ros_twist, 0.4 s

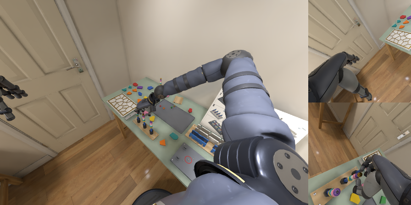R 524 -203 148, -1 0 -100, 70 72 -1, 12, tips 18 28 107, 17 66 108, 6 44 74, -10 40 66, -21 39 59. L 548 217 438, 0 0 -100, -100 0 0, 96, tips 15 12 123, 21 -106 124, 4 -106 125, -13 -107 122, -28 -104 102. Base. Head -31 44. Camera 121 -42 668, 62 -37 -69, -51 -86 0

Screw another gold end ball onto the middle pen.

right_twist: {linear: {x: 0.001, y: 0.003, z: 0.001}, angular: {x: 0.01, y: -0.01, z: 0.79}}
right_gripper: {position: 0.012}
right_thumb: {thumb_x: 0.000, thumb_y: 0.000, thumb_z: 0.000}
right_index: {index_x: 0.000, index_y: 0.000, index_z: 0.000}
right_middle: {middle_x: 0.000, middle_y: 0.000, middle_z: 0.000}
right_ring: {ring_x: 0.000, ring_y: 0.000, ring_z: 0.000}
right_little: {little_x: 0.000, little_y: 0.000, little_z: 0.000}
left_twist: {linear: {x: 0.000, y: 0.000, z: 0.000}, angular: {x: 0.00, y: 0.00, z: 0.00}}
left_gripper: {position: 0.096}
left_thumb: {thumb_x: 0.000, thumb_y: 0.000, thumb_z: 0.000}
left_index: {index_x: 0.000, index_y: 0.000, index_z: 0.000}
left_middle: {middle_x: 0.000, middle_y: 0.000, middle_z: 0.000}
left_ring: {ring_x: 0.000, ring_y: 0.000, ring_z: 0.000}
left_little: {little_x: 0.000, little_y: 0.000, little_z: 0.000}
cmd_vel: {linear: {x: 0.000, y: 0.000}, angular: {z: 0.000}}
head: {pan: 0.00, tilt: 0.00}
